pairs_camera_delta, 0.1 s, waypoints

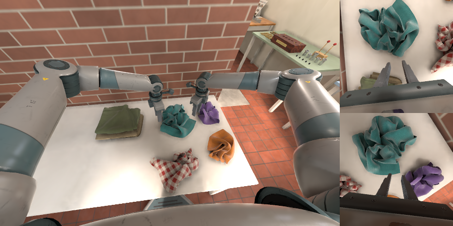R 177 -5 833, -1 63 78, 69 -56 46, 36. L -73 25 786, 0 63 78, 39 72 -58, 41. Base. Head -7 51. Camera 1564, 0 -63 -78

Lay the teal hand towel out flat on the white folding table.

R: position x=+0 y=+4 z=+2 rotation rx=+0.4 ry=-7.9 rz=-9.7 | L: position x=+2 y=+5 z=+1 rotation rx=+0.4 ry=+3.1 rz=+3.9 grip=-3 | base forward=+0 left=+1 turn_left=+0.0
